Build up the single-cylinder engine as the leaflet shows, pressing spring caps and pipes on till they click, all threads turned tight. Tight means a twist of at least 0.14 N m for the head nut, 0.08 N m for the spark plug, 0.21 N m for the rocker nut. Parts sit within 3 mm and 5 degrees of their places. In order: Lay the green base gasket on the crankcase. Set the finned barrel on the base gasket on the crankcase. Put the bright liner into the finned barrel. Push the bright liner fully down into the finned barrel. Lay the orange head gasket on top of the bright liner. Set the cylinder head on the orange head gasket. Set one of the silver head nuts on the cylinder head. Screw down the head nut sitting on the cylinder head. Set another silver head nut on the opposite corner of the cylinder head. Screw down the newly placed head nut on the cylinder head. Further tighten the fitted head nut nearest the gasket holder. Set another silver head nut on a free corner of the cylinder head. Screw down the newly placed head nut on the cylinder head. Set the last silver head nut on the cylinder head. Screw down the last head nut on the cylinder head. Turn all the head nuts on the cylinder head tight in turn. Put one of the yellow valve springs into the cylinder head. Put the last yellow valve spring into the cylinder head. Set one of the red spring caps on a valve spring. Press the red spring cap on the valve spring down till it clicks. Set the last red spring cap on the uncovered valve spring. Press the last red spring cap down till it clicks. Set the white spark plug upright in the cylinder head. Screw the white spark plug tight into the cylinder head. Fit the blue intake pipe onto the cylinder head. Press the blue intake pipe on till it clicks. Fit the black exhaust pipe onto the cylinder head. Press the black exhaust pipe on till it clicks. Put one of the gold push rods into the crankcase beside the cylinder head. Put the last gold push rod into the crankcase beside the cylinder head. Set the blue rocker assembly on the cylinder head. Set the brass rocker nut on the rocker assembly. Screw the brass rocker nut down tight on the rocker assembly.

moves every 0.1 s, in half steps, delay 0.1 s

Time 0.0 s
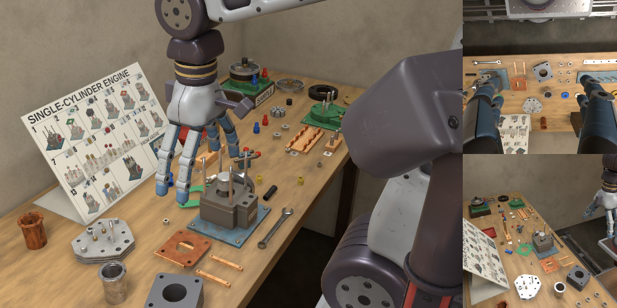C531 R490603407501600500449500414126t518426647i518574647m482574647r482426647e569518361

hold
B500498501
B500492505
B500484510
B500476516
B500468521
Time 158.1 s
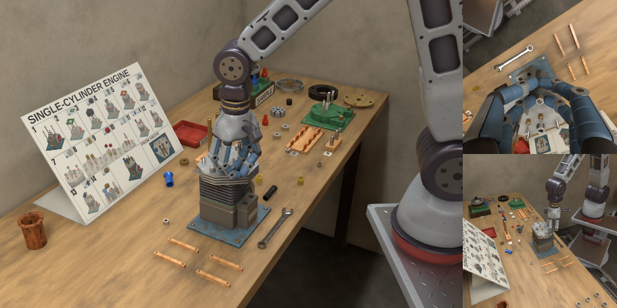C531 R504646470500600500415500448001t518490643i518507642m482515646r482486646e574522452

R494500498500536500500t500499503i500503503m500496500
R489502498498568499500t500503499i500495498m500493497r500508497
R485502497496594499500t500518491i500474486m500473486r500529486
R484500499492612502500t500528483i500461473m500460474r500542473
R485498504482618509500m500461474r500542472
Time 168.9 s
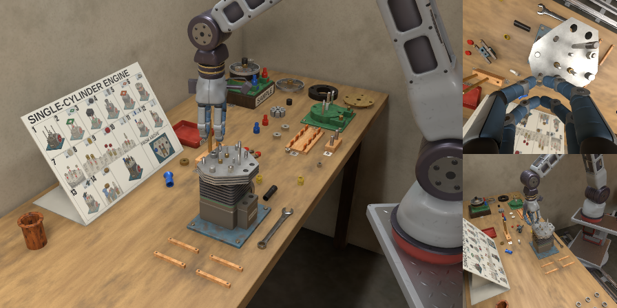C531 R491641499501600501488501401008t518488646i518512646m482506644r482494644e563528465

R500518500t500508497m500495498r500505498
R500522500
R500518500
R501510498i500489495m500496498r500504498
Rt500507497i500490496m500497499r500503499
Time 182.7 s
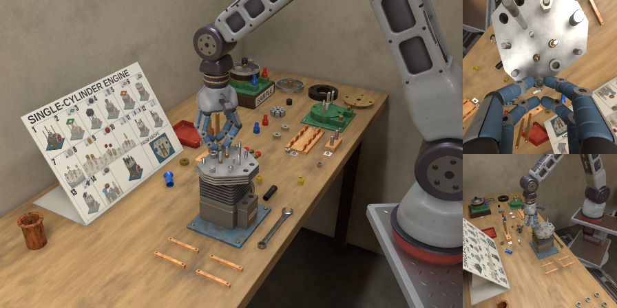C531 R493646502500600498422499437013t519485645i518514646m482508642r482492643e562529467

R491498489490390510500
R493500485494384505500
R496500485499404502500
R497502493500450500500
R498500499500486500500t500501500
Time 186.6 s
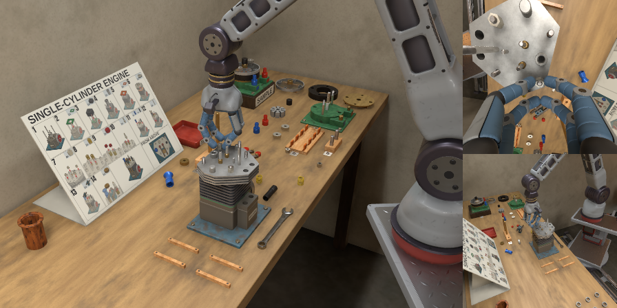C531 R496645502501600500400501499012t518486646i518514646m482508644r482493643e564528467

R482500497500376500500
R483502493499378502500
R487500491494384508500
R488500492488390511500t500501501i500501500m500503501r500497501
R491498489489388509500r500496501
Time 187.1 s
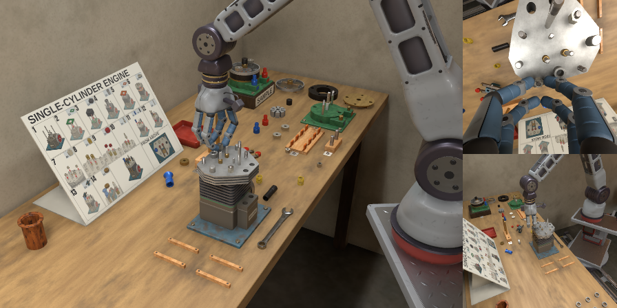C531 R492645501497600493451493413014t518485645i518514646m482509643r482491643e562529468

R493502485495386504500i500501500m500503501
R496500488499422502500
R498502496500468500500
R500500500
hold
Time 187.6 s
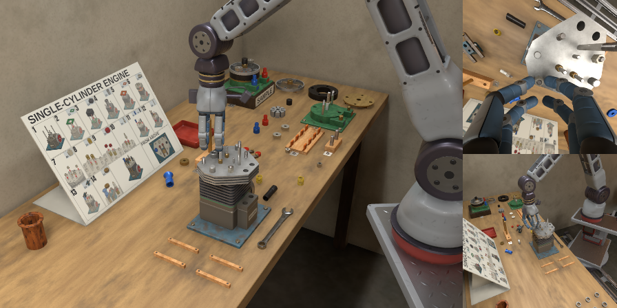C531 R491645499500600491494491401014t518485646i518515646m482511644r482489644e561530468

R500500500500500500500
hold
R500500500500504500500t500501501i500499501m500502503r500497503
R502500501500510500500t500501499i500497499m500501501r500498501
R502500504500530500500t500516493i500477489m500481491r500519491
R505500511500564500500t500530481i500459471m500460471r500540472
R505500513504590498500t500541469i500449452m500451453r500549454
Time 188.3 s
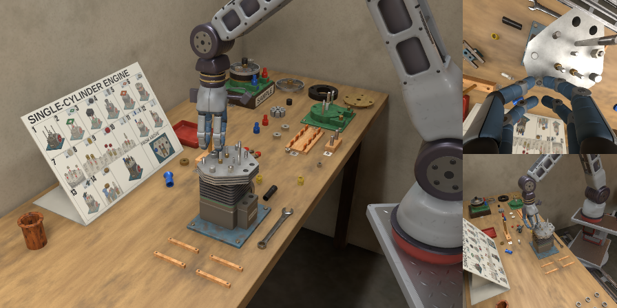C531 R492646500497600492463491408006t518489644i518511644m482505642r482495641e562530468

R508498513510602492500t500539470i500451454m500457459r500543460
R509498508512606489500t500538472i500450455m500457461r500542462
R512498508508614491500t500537473m500458462r500542463
R515496506502620497500i500451456r500541463
R519496504500624500500t500537473i500452457m500459463r500541464
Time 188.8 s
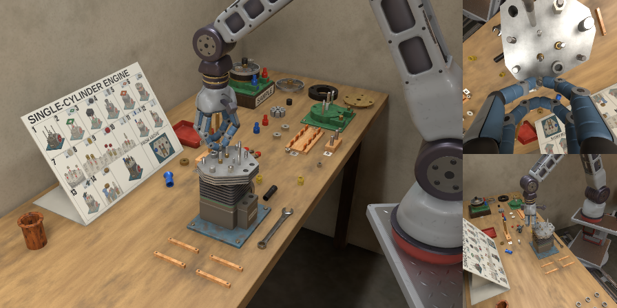C531 R495646503500600500402500482005t518489644i518511644m482504641r482496641e563529467

R519498501500624500500t501536474i500452458m500459464r500541465
R518498495498624499500
R517496493498614499500t501536475i500452459m500460465r500540466
R509496494500570500500
R502498497500526500500t499535475i500453460
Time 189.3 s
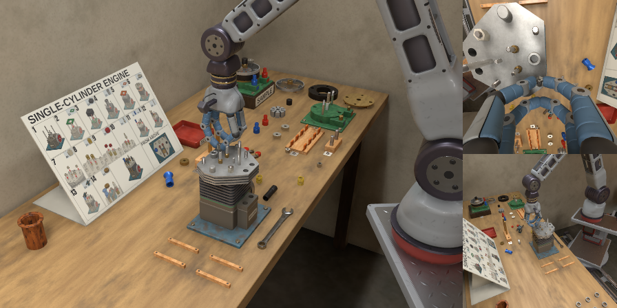C531 R498646502501600500422500563006t519489644i518511644m482504641r482496641e566527466

R501498498m500460466
Rt500535476i500453461r500539467
Rt500526485i500464476m500470479r500530479
R498498499500492500500t500508496i500488495m500490495r500510495
R497498501500476500500t500499500i500499500m500499500r500501500
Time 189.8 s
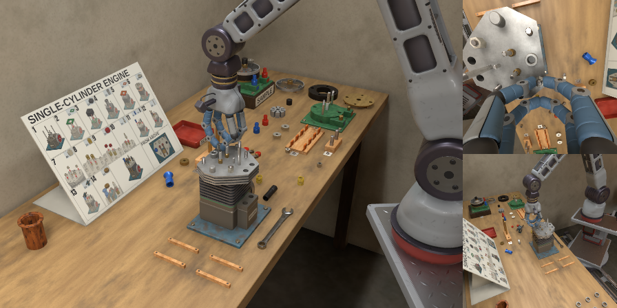C531 R498646502501600500421500561007t518488645i518511645m482505642r482495642e566527466

R493498503498444499500i500501500m500500499r500499500
R488500504498414499500m500500499
R483500503500392500500t500500499
R482500502500380500500
R482500497500376500500
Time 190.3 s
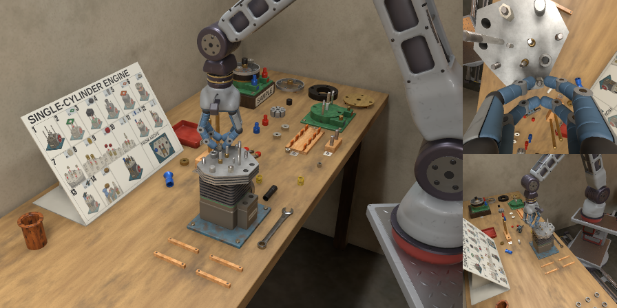C531 R495645502501600500402501479012t518485645i518514645m482507642r482493642e563528467

R482502495499378502500i500498499
R486500493493384507500t500502500i500498499
R488500492488390511500i500497499
R492500487489388509500
R493500485495384504500
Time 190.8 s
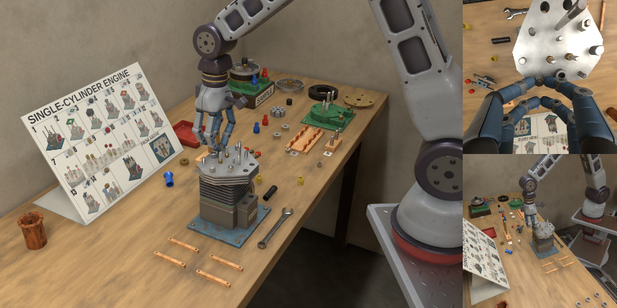C531 R491646500498600492468491406011t518486645i518513645m482507642r482493642e562530468

R496500488499416502500t500502499
R497500493500464500500
Ri500496499
R500500500500500500500t500503499
hold
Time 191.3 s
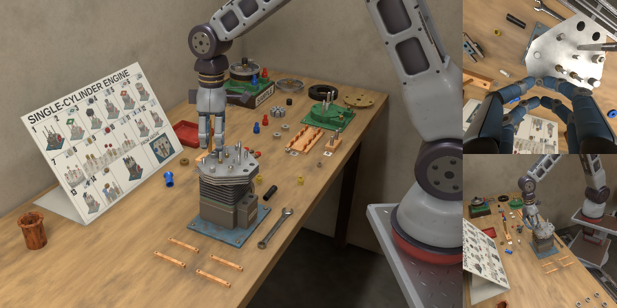C531 R491645499500600491494491401011t519486645i518513645m482507642r482493642e561530468

hold
hold
Rt500504498i500496498
R500502500
R499502502
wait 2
R502500501500506500500t500497501i500501501m500508504r500492504
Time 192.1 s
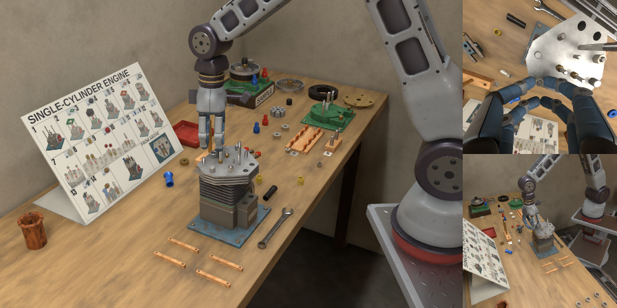C531 R491646499500600491494491401010t519487644i518513645m482507642r482493642e560530468

R501500503500520500500t500496502i500503501
R502500508500552500500t500513495i500479491m500484493r500516493
R504502512501582498500t500530483i500458471m500459471r500541471
R508500513508598496500t500540470i500449452m500449451r500550451
R509500511513602492500t500537472i500450453m500456457r500544456
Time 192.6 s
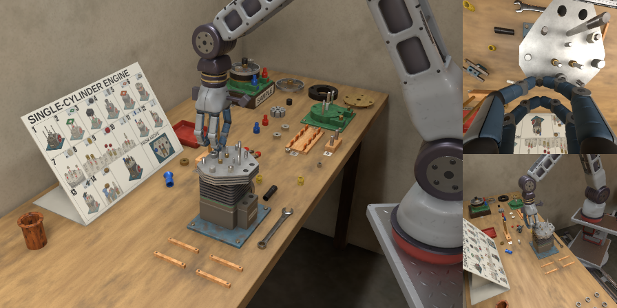C531 R492646501498600496437496422006t519489644i518511644m482504642r482496642e562529468

R512498508510610490500t500537473m500456458r500544458
R514498507505618493500i500450454m500456458r500544458
R518498505501624498500t500537472r500545457
R519498501500624500500r500544458
R519498496500624500500
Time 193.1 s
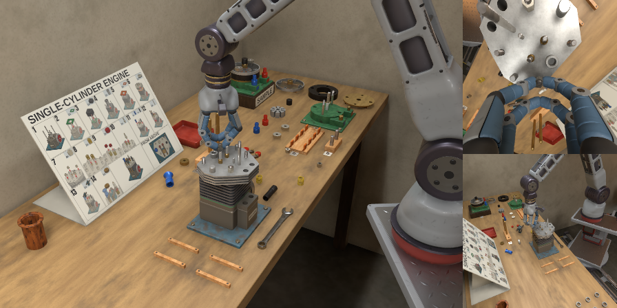C531 R496646503500600500402500517005t518489644i518510644m482504642r482496642e564528467

R517498493500622500500
R512498494500590500500t500536474i500450455m500456459
R505498496498542499500
hold
hold
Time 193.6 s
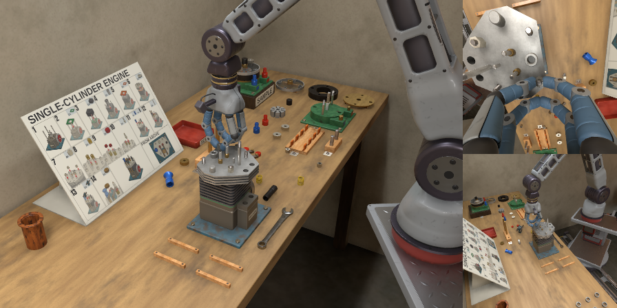C531 R498646502501600500423501564005t518489644i518510644m482504642r482496642e565527466

hold
R498498499500492500500t500533477i500454461m500459464r500541464
R497498501500480500500t500517492i500475487m500478487r500522487
R493498503499448502500t500499500i500499500m500499500r500501500
R488498504499416502500i500500501m500500501r500501500
R483500503500392500500i500500499m500500499r500500499
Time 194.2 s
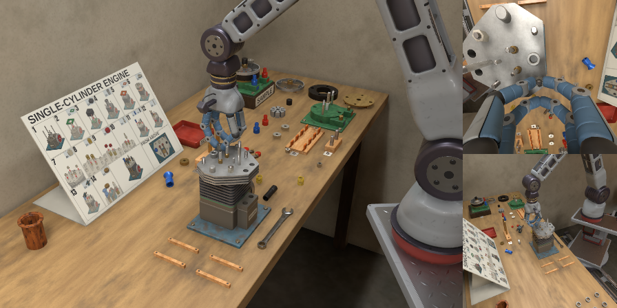C531 R497646503500600500406500534010t518486645i518512645m482506643r482494643e565528467

R483500500501382498500t500501499i500499499m500499499r500501499
R482500497500378500500
R483500496499378502500
R486500493495384507500
R488500492489390512500t500502499i500497499
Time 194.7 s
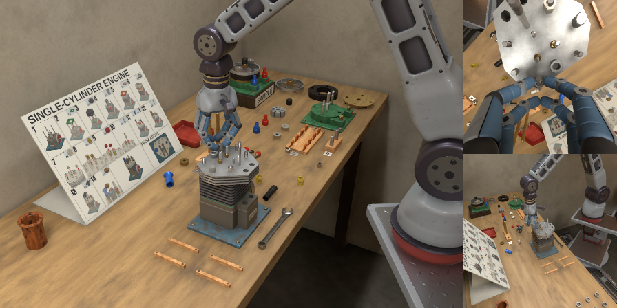C531 R493646502500600499419499442012t518486644i518513645m482507643r482493643e562529467

R491500489489388509500
R492500487495382504500t500503499i500496499
R495500487499412502500i500495498
R497502493500460500500i500495498
hold
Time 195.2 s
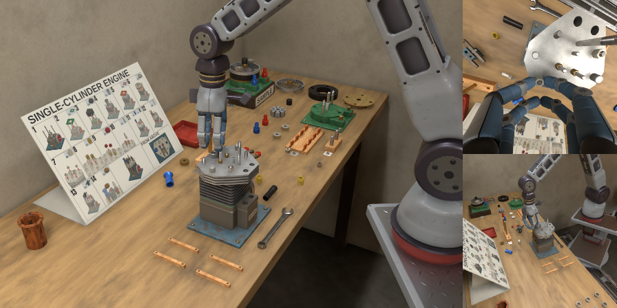C531 R491646499500600491494491401010t518487644i518513645m482507643r482493643e561530468

Ri500495498
Rt500496502i500502501m500507504r500493504
R502500501500504500500t500498501i500499500m500503502r500497502
R502500504500512500500t500517493i500474487m500477488r500523488
R503500507500540500500t500533479i500455466m500456464r500544464
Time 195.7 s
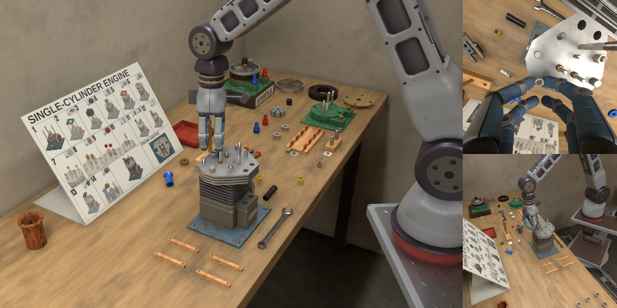C531 R491646499500600491490491401009t518487644i518512645m482507644r482493644e561530468

R504500512500574500500t500538471i500449452m500453452r500547452
R506498512505596496500t500536473i500451455m500456457r500544456
R509498511511604491500t500536474i500450455m500455458r500545457
R510498510511608491500t501536474i500449453m500455457r500545456
R513498509506616495500m500455456
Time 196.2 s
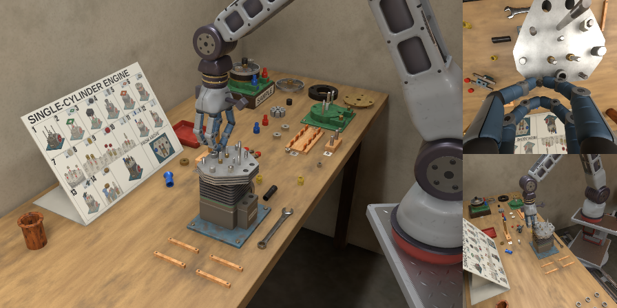C531 R493646502499600498427498431005t518489643i518511644m482504642r482496642e562529467

R517498507502622497500
R518498503498624499500
R518498498498624499500t499536473i500450454m500455457
R519498494500624500500
R515498493500602500500i500451455r500545457
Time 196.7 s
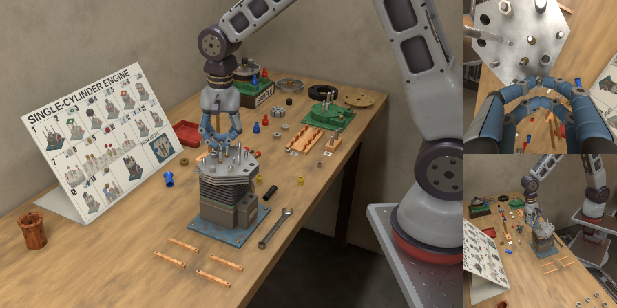C531 R497646502500600500410500543005t518489644i518510644m482504642r482496642e565528466

R508498496500554500500
R502498497498516499500
Rt501536474m500455458r500545458
hold
R500498500500496500500t500522488i500467480m500471481r500529481
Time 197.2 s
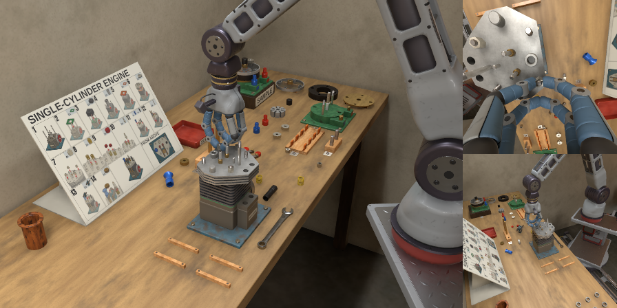C531 R498646502501600500423501564005t518489644i518510644m482504642r482496642e565527466

R500498500500490500500t499502499i500496499m500496499r500504499
R496498502500468500500t499500500i500500501m500499500r500501500
R491498503500436500500t500500499m500500499r500500499
R486500503500406500500t500500499i500499500
R483500503500388500500i500499499m500499499
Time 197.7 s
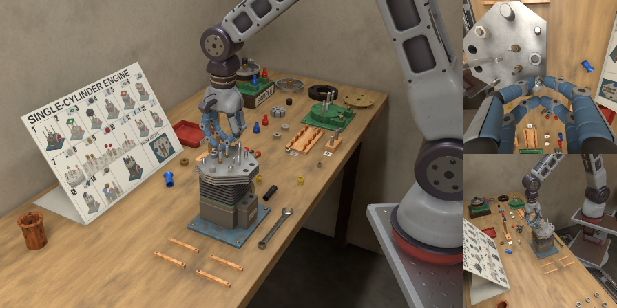C531 R497646502500600500407500536011t518486644i518513646m482507643r482493644e564528466

R483500500498378499500i500498498
R482500497500376500500
R483500493498380503500t500502499i500497498
R487500491492386509500i500496498
R490500490488390511500t500503499
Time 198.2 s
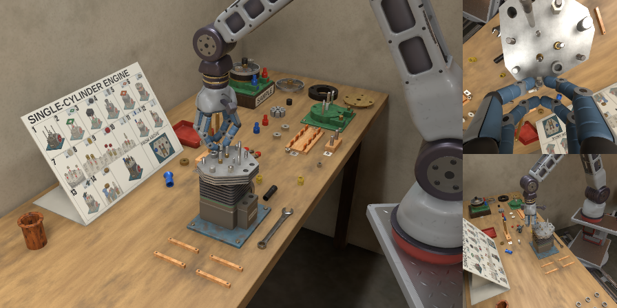C531 R492646501499600497430497428011t518486644i518513644m482507643r482493643e562529467

R492500487490386508500
R493500485496392502500i500496499
R497500491500430500500
Rt500503499
R500500500
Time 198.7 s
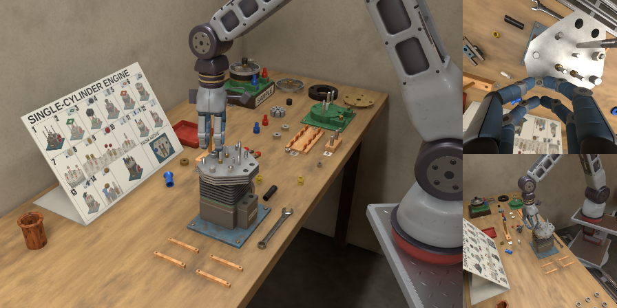C531 R491646499500600491494491401010t518487644i518513644m482507643r482493643e560530468

R500500500500500500500t499503499
Ri500495498
R500500500500502500500t500495503i500503502m500505504r500495504
R499500502500508500500t501512495i500478490m500481491r500518491
R499500504500522500500t501529483i500458470m500461470r500538471
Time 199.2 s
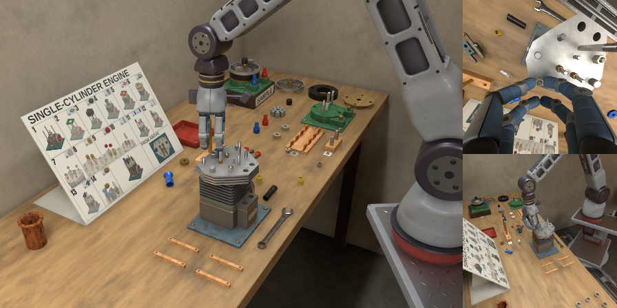C531 R491646499500600491492491401010t518486645i518512645m482507645r482493644e560530468

R503502509500554500500t501539471i500449452m500452451r500548451
R505500513502584501500t501536474i500452455m500455455r500545456
R508500513508600496500i500451456m500455457r500545458
R510498510512604489500t500534476m500455458r500544459
R512498508510610490500
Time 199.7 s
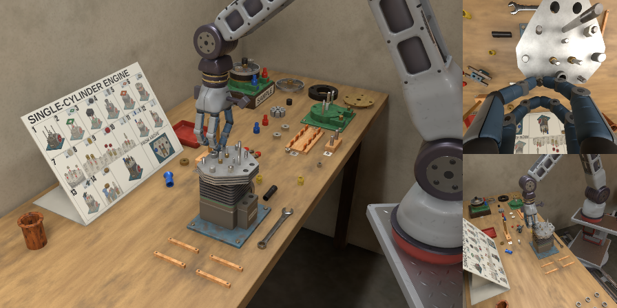C531 R492646501498600496436495424005t519489643i518511644m482504643r482496642e562529467

R517498507503618495500i500451457m500456458
R518498505501622498500
R519498501500624500500t500534476i500452458m500456459r500544460
R519498496498624499500
R517498493498622499500
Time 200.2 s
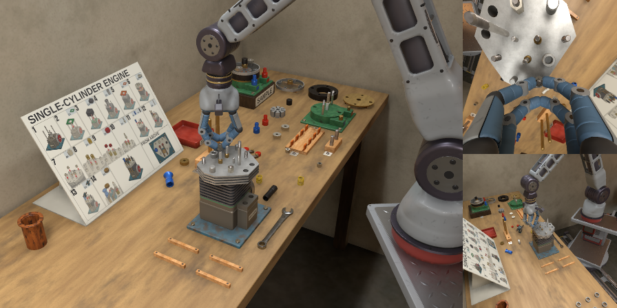C531 R496646503500600500402500520005t518489644i518510644m482504643r482496642e565528467

R512498494498584499500t501534477i500453459m500457460r500543461
R505498496500536500500
R501498498500508500500i500453460m500457461r500543462
Rt500533477
hold
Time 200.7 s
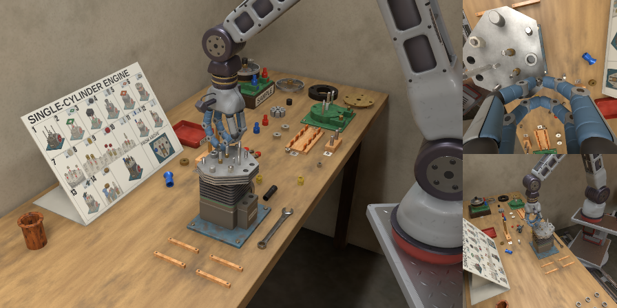C531 R498646502500600500423500564006t518489644i518510644m482504643r482496642e566527466

Rt500529482i501458468m500461469r500538469
R498498499500494500500t500513494i500479490m500481490r500519490
R498498499500484500500t501500500i500499500m500499500r500501500
R494500501498454499500t501500500i500501500m500500499r500499500
R489500505498422499500t500500499m500500499
R485502504500396500500t500500499i500499499
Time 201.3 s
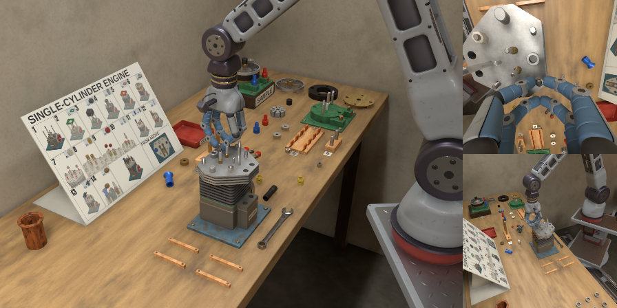C531 R498646502500600500411501546010t519487644i518513645m482507644r482493644e565528467

R482500502500382500500
R481500496500376500500
R482500495500376500500i500497499
R486500493495382507500i500497499
R488500492489390512500i500497499
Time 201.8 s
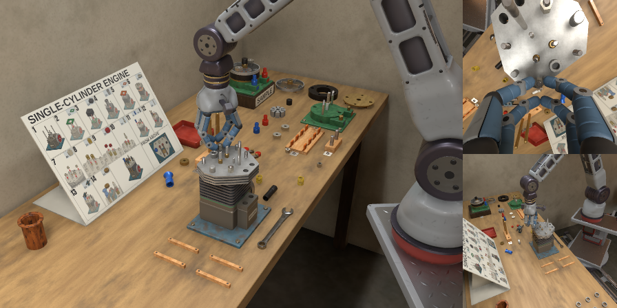C531 R493646502500600499417500445011t519485644i518513645m482507644r482493643e562529467

R492500490489390509500
R492500487494384505500i500497499
R495500487499404502500
R497500493500450500500i500496499
R498500499500484500500t499502500
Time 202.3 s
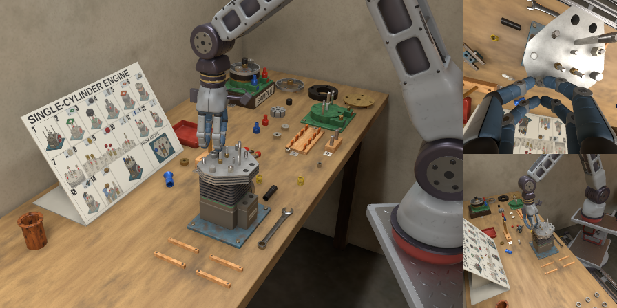C531 R491646499500600491492491401011t519486644i518513645m482507644r482493643e561530468

Ri500496498
R500500500i500495498
hold
Rt500502499
Ri500494498
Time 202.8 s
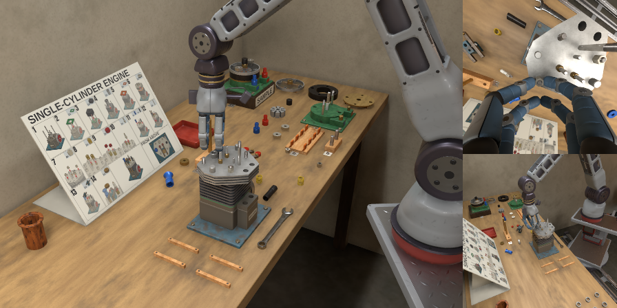C531 R491646499500600491495491401011t518486644i518513645m482507644r482493643e561530468

R500500500500504500500t501504499i500491497m500495498r500505499
R501500503500512500500t501521490i500468482m500472482r500528483
R503500507500534500500t501535477i500453461m500456461r500544462
R505500511500568500500t500538471i500450452m500453453r500546453
R506500512504592498500t500537472i500450453m500453454r500546454
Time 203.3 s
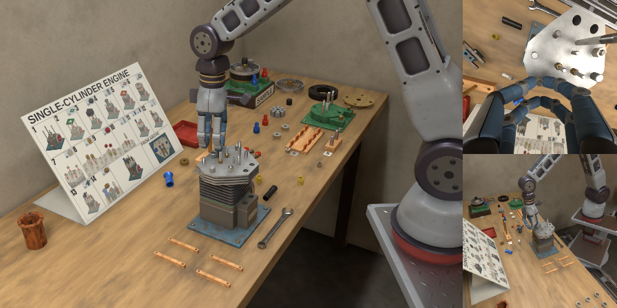C531 R491646500498600492469491405006t519489644i518511644m482505643r482496643e561530468

R509500511510602492500t500535474i500450455m500454457r500545457
R510498510512606489500t500534476i500450456m500455458r500544458
R513498509506614492500i500451457
R517498507502622497500
R518498503500624500500t500534476i500452459m500456460r500544460
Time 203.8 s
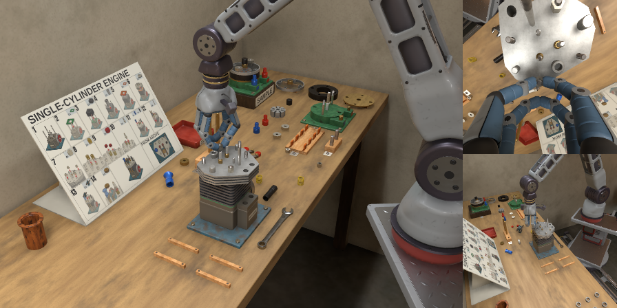C531 R495646503500600500401500484005t518489644i518511644m482504643r482496643e563529467

R518498498500624500500
R519498494498624499500
R515498493498610499500t500534477i500453460m500457461r500543461
R509498494500566500500t500533477
Rr500543462
